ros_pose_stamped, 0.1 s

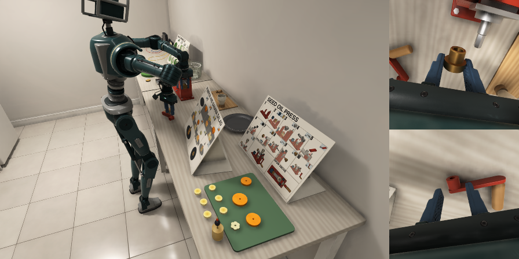R 230 -260 60, 0 0 -100, -31 95 0, 40. L 416 -125 135, -1 0 -100, 98 -21 -1, 33. Base. Camera -249 -1486 785, 39 74 -55, 87 -50 -5
right_pose: {position: {x: 0.2300, y: -0.2597, z: 0.0602}, orientation: {x: -0.157, y: 0.988, z: 0.001, w: 0.000}}
right_gripper: {position: 0.0398}
left_pose: {position: {x: 0.4156, y: -0.1252, z: 0.1352}, orientation: {x: -0.778, y: -0.628, z: 0.003, w: 0.003}}
left_gripper: {position: 0.0332}
base: {forward: 0.0000, left: 0.0000, turn_left: 0.000}

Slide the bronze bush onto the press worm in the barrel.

right_pose: {position: {x: 0.2299, y: -0.2596, z: 0.0602}, orientation: {x: -0.157, y: 0.988, z: 0.001, w: 0.000}}
left_pose: {position: {x: 0.4330, y: -0.1331, z: 0.1291}, orientation: {x: -0.780, y: -0.626, z: 0.002, w: -0.003}}
left_gripper: {position: 0.0257}
base: {forward: 0.0000, left: 0.0002, turn_left: 0.001}
